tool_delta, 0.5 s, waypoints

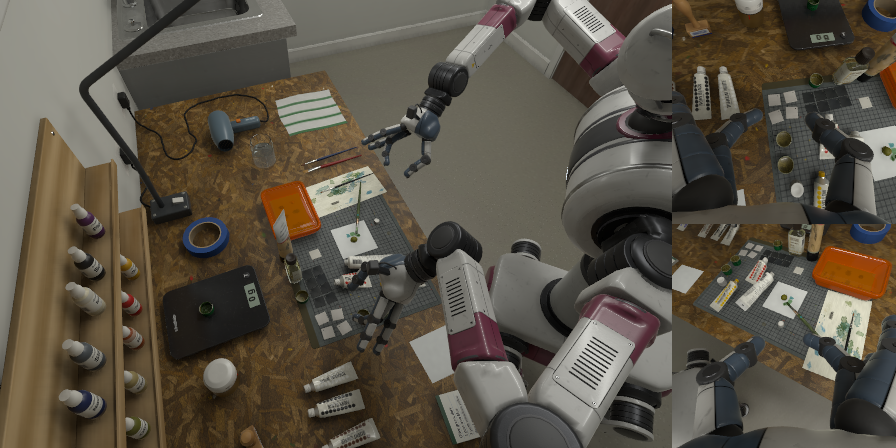R 147 700 698, -49 65 -58, -77 0 64, 44, tips 0 -32 145, 23 102 129, 0 30 147, -23 100 131. L 33 731 346, -70 71 -8, -12 0 99, 50, tips 0 34 145, 23 -103 129, 0 -33 147, -23 -102 129. Camera 842, -1 80 59, 100 1 0

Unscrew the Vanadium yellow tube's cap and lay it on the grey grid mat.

done
